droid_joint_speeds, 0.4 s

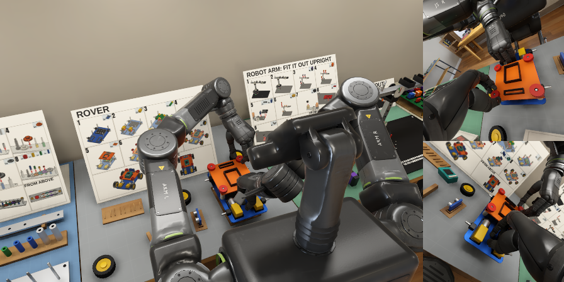R joints 122 17 -100 141 67 -88 118, 330 -11 65, 1 1 -100, 99 15 2, 0, tips 15 36 124, 16 57 125, 6 44 74, -9 40 67, -21 39 60. L joints 108 2 -93 51 138 -100 -97, 486 -46 108, -6 -3 -100, 88 48 -6, 18, tips 19 -37 125, 21 -71 125, 5 -70 126, -10 -40 66, -21 -39 60. Torso joints 181. Base. Camera -156 249 758, 73 -23 -64, -30 -95 0

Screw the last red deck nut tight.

[0.00, 0.00, 0.00, 0.00, 0.00, 0.00, 0.00, 0.97, 0.000, 0.000, 0.000, 0.000, 0.003, -0.001, 0.000, 0.000, 0.000, 0.000, 0.000, 0.000, 0.000, 0.000, 0.000, -0.03, 0.01, 0.00, 0.02, -0.02, 0.02, 0.00, 0.97, 0.000, 0.000, 0.000, 0.000, 0.000, 0.000, 0.000, 0.000, 0.000, 0.000, 0.000, 0.000, 0.000, 0.000, 0.000, 0.000, 0.000, 0.000, 0.000]
